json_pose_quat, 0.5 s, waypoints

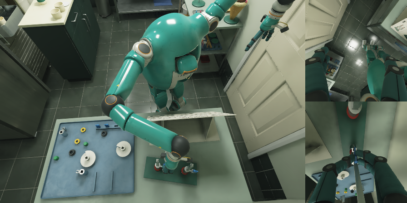R 503 -414 156, 0 -18 -98, 78 -61 11, 0, tips 0 -9 144, 12 6 146, -12 9 146. L 300 321 360, 0 0 -100, 0 -100 0, 126, tips 0 75 145, 12 -74 147, -12 -74 147. Base. Camera 584 -516 939, -44 26 -86, 55 83 -3
{"right": {"position": [0.503, -0.414, 0.156], "rotation": [0.081, 0.897, 0.432, -0.039], "gripper": 0.000, "thumb": [0.000, -0.009, 0.144], "index": [0.012, 0.006, 0.146], "middle": [-0.012, 0.009, 0.146]}, "left": {"position": [0.300, 0.321, 0.360], "rotation": [0.001, 1.000, -0.001, 0.002], "gripper": 0.126, "thumb": [0.000, 0.075, 0.145], "index": [0.012, -0.074, 0.147], "middle": [-0.012, -0.074, 0.147]}, "base": [0.000, 0.000, 0.000]}

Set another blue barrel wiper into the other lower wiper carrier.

{"right": {"position": [0.502, -0.411, 0.151], "rotation": [0.075, 0.892, 0.444, -0.032], "thumb": [0.000, 0.001, 0.140], "index": [0.012, -0.004, 0.142], "middle": [-0.012, 0.000, 0.142]}}
